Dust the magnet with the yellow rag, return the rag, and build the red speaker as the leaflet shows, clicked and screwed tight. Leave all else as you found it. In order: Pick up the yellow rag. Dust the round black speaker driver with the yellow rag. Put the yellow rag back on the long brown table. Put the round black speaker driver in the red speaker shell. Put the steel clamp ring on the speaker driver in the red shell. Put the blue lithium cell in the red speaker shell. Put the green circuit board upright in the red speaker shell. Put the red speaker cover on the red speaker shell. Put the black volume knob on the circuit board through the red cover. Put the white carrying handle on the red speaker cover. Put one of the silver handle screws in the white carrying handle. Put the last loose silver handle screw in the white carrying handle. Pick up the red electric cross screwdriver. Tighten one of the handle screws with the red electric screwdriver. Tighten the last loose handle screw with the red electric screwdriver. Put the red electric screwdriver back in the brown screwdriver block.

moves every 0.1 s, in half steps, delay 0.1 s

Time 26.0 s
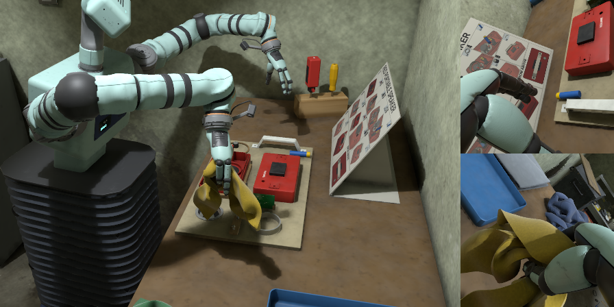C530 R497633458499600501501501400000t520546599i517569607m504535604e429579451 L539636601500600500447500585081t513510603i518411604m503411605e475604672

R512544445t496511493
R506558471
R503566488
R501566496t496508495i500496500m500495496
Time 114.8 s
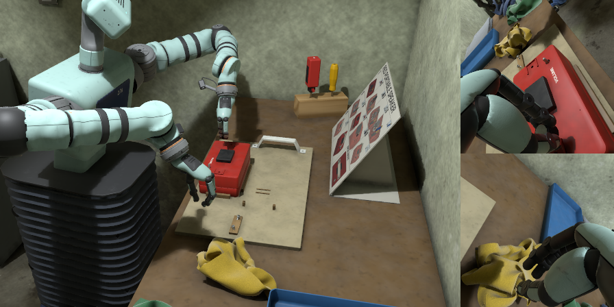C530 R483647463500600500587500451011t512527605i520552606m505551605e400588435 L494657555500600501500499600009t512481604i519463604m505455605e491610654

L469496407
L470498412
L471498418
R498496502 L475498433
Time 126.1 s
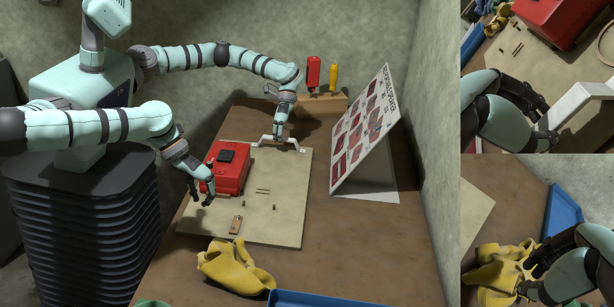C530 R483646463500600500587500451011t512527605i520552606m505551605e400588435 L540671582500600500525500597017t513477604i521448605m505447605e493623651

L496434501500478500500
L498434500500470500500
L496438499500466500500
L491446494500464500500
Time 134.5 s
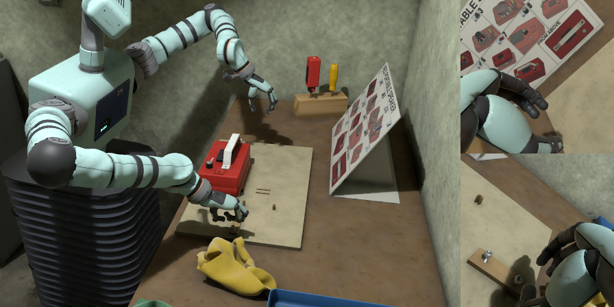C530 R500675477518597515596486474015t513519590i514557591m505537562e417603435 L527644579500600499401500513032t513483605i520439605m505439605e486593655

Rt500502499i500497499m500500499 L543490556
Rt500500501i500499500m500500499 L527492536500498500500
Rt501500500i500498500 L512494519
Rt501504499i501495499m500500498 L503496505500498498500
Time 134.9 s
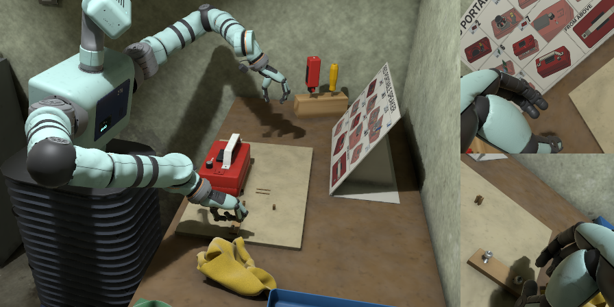C530 R500675477518597515596486474010t514523590i515555591m505537562e417603435 L537643591500600499401500511032t512483605i520439605m505439605e481594662

Rt500501500i500501500m500500501 L498496500
hold
hold
hold
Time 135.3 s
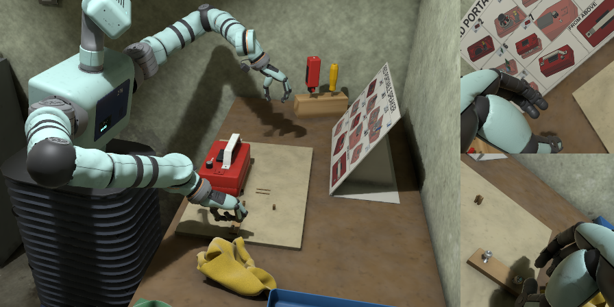C530 R500675477518597515596486474008t515524590i515555591m505537562e417603435 L538642592501600499400501510032t512483605i520439605m505439605e481595663

L496498499
hold
L496496499
hold
L498496500
hold
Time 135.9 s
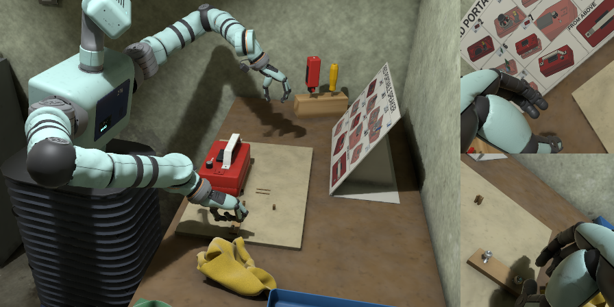C530 R500675477518597515596486474009t514524590i515556591m505537562e417603435 L538642592501600499400501510032t512483605i520439605m505439605e481594663

L488498487500502500500t500504500i500495500m500495500
L469496465500504500500
L451496442500506500500
L438498425500508500500m500499500
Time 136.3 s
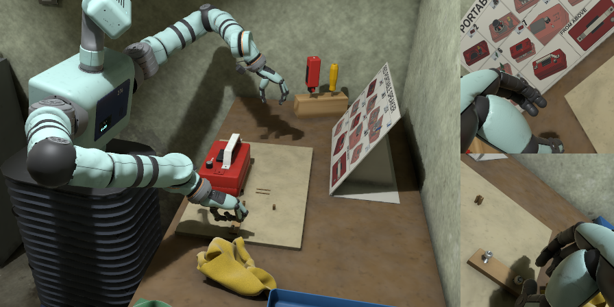C530 R500675477518597515596486474009t514524590i515556591m505537562e417603435 L533642586501600499401501512039t512486605i520435605m505434605e482594661

L430498417500508500500
L428496415500508500500e531476433
L430496415500510502500e530478427
R498496500 L430496417500510502500e528482418
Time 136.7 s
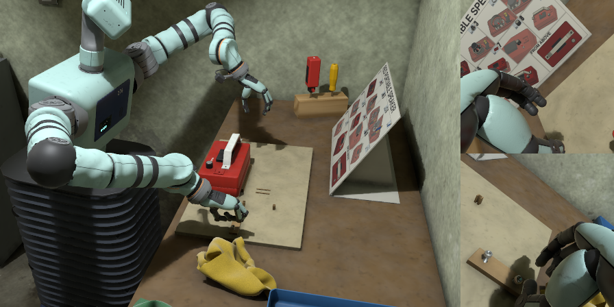C530 R500675477518597515596486474009t514524590i515556591m505537562e417604435 L519642568501600500402501518040t512487605i520434605m505434605e488590649

L433500420500508502500
L438508427500506500500
L451514442500506500500
L469520463
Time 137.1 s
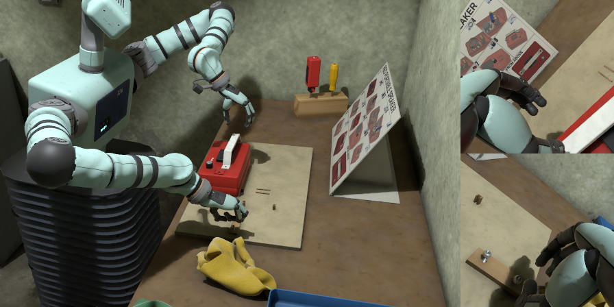C530 R500675477518597515596486474009t514524590i515556591m505537562e417603435 L505644551500600500403500523040t512487605i520434605m505434605e494586631

L483518482
L493508496
hold
L498496502
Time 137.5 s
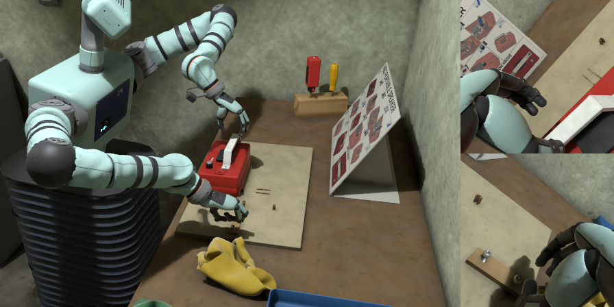C530 R500675477518597515596486474009t514524590i515556591m505537562e417603435 L502647547500600500403500524040t512487605i520434605m505434605e495586624

hold
L500508502
L499528504498498500500
L499538504
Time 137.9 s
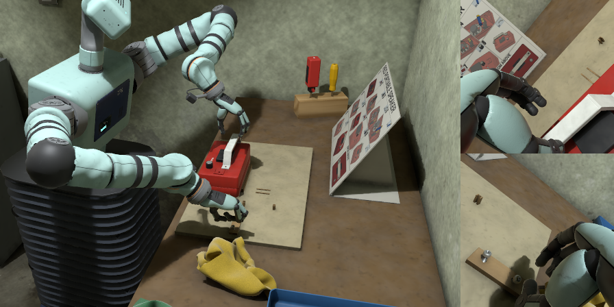C530 R500675477518597515596486474009t514524590i515556591m505537562e417603435 L502649547500600500403500524040t512487605i520434605m505434605e495587624

L499534504
L499524504
hold
hold
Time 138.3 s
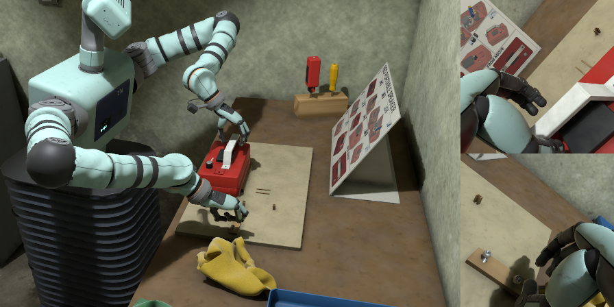C530 R500675477518597515596486474009t514524590i515556591m505537562e417603435 L502656547500600499403500524040t512487605i520434605m505434605e497591623

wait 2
L500498502
hold
L499498504
hold
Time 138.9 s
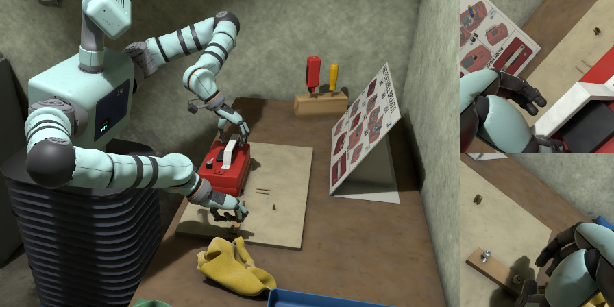C530 R500675477518597515596486474009t514524590i515556591m505537562e417603435 L502656547500600499403500524040t512487605i520434605m505434605e497592623

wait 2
Lt500494500i500505500m500505500
hold
Li500505500m500505500
Lt500495500i500505500m500505500
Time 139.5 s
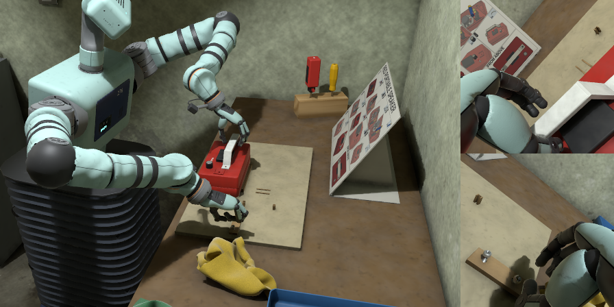C530 R500675477518597515596486474009t514524590i515556591m505537562e417603435 L502656547500600499403500524033t512483605i520438605m505438605e497592623

Lt500496500i500505500m500505500
Lt500496500i500506500m500505500
Lt500495500i500506500m500505500
Lt500495500i500506500m500505500
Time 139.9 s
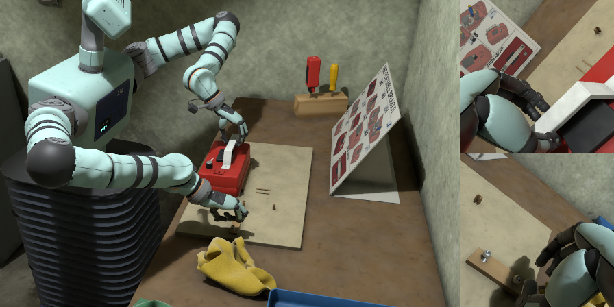C530 R500675477518597515596486474009t514524590i515556591m505537562e417603435 L502656547500600499403500524022t513478605i520444605m505443605e497592623

Lt500499500i499501500m500501500
Lt501493498i499503499m500503499
Lt501487496i499506498m500505497
Lt502483494i499508497m500508496
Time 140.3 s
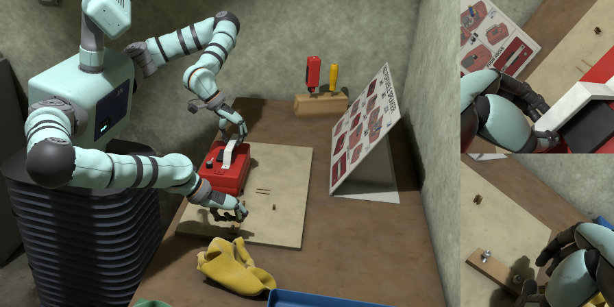C530 R500675477518597515596486474009t514524590i515556591m505537562e417603435 L502656547500600499403500524019t513477605i520446606m505446606e497592623

hold
Lt502483495i498509497m499508497
hold
hold
L498484500
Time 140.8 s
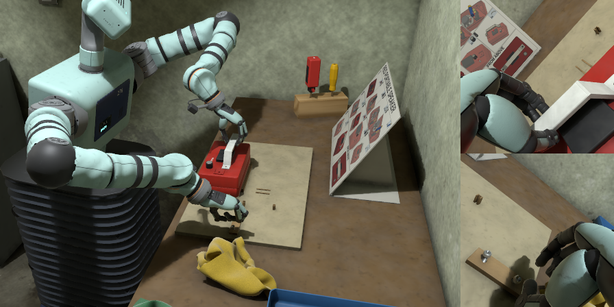C530 R500675477518597515596486474009t514524590i515556591m505537562e417603435 L502656547500600499403500524017t513476604i520446605m505446605e497592623

L495472497
L485480486500498500500
L476492478500496500500
L478498477
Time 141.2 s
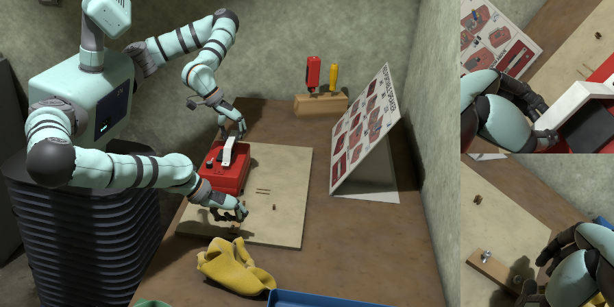C530 R500675477518597515596486474009t514524590i515556591m505537562e417603435 L501653546500600499403500523017t513476604i520446605m505446605e497589622

L483498482500498500500
L490498492
hold
L497496503t501483495
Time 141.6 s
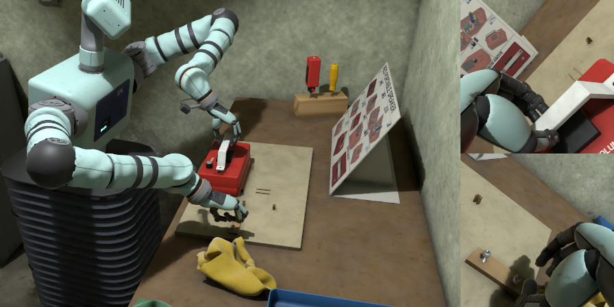C530 R500675477518597515596486474009t514524590i515556591m505537562e417603435 L497653542500600500402500521017t513476604i520446605m505446605e496587616

hold
L498496502500500498500
L495498503500500492500
L493498505497502485500
